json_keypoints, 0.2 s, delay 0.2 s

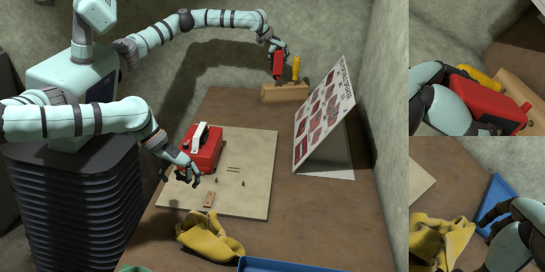R 530 -317 172, 0 0 -100, 100 -3 0, 42, tips 13 2 98, 13 76 99, 6 36 62. L 631 571 184, -1 11 -99, -92 -39 -3, 37, tips 13 -13 104, 20 -62 105, 5 -62 105. Base. Camera 834 -1054 769, -27 82 -50, 95 30 -1
{"right": {"points": [530.5, -316.6, 292.3, 499.4, -316.0, 172.4, 561.1, -317.6, 172.3], "thumb": [12.9, 2.0, 98.1], "index": [12.8, 76.3, 99.3], "middle": [5.6, 36.4, 61.9]}, "left": {"points": [632.3, 558.1, 303.3, 604.6, 560.2, 183.1, 656.7, 582.4, 184.9], "thumb": [12.9, -12.7, 104.5], "index": [19.9, -62.2, 105.1], "middle": [5.0, -61.7, 105.5]}, "base": [0.0, 0.0, 0.000]}

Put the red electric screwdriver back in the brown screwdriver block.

{"right": {"points": [530.1, -316.8, 292.5, 499.0, -316.1, 172.6, 560.7, -317.7, 172.4], "thumb": [13.0, 2.5, 98.1], "index": [12.8, 76.2, 99.3], "middle": [5.6, 37.2, 61.8]}, "left": {"points": [631.6, 558.1, 295.3, 610.4, 562.9, 175.4, 649.2, 579.5, 176.7], "thumb": [12.9, -22.7, 103.5], "index": [18.9, -57.2, 105.1], "middle": [5.0, -56.7, 104.5]}}
